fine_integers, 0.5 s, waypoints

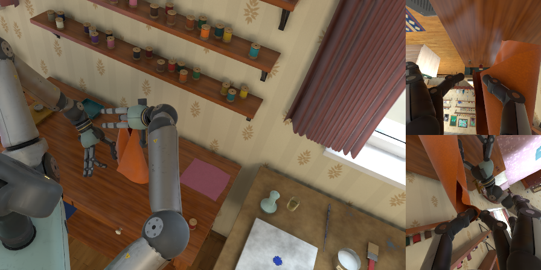R 358 391 1227, -34 71 -61, -94 -22 27, 0, tips 0 -6 145, 23 78 145, 0 6 149, -23 78 145. L 291 414 978, 43 -56 -71, 80 59 2, 34, tips 0 27 145, 23 -100 131, 0 -25 147, -23 -101 131. Camera 225 -409 2016, 33 61 -72, 93 -33 15
35750,39085,122686,-18933,17195,11595,0,0,-634,14502,2303,7823,14509,0,569,14867,-2303,7751,14474,29069,41420,97815,10896,21399,-4305,3384,0,2663,14496,2303,-10015,13139,0,-2491,14686,-2303,-10090,13076

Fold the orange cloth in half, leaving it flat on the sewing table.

35705,39080,122709,-18939,17183,11592,0,0,561,13964,2303,7842,14512,0,-1557,13758,-2303,7758,14467,30805,39301,97407,10881,21422,-4323,3428,0,2698,14547,2303,-10357,12802,0,-2527,14694,-2303,-10292,12887
